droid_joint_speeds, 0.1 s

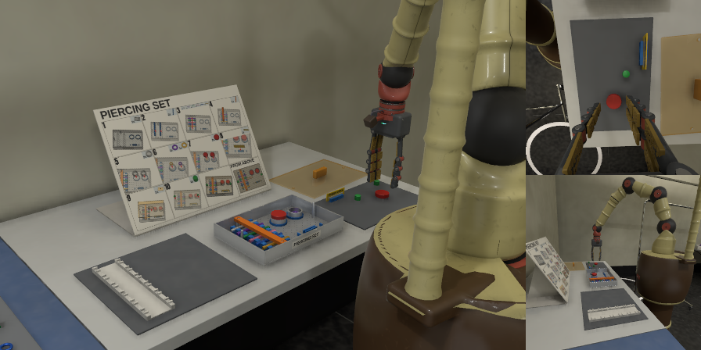R joints 32 22 38 85 0 34 49, 515 -305 58, 0 0 -100, 99 14 0, 52. Torso joints 294. Base. Camera -428 726 605, 77 -52 -37, -56 -83 2

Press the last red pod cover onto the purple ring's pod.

[0.00, 0.04, 0.01, -0.02, 0.00, -0.02, 0.00, 0.61, 0.000, 0.000, 0.000, 0.00]
